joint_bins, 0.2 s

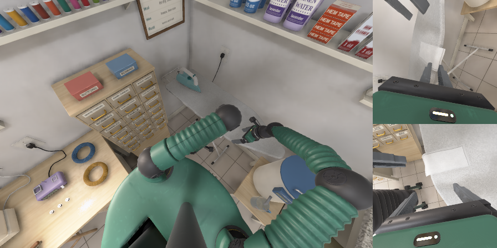R joints 10 60 35 85 -15 36 -67, 557 10 991, 2 37 -93, 100 -5 0, 110. L joints -21 66 -9 141 7 -79 -76, 463 153 946, 81 -5 -59, -59 3 -81, 20. Torso joints 796. Base. Head 43 62. Camera 82 44 1764, 34 32 -88, 69 -73 0

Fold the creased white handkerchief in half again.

128 128 128 128 128 128 128 254 128 144 130 117 134 114 128 140 128 128 128 128 128 128
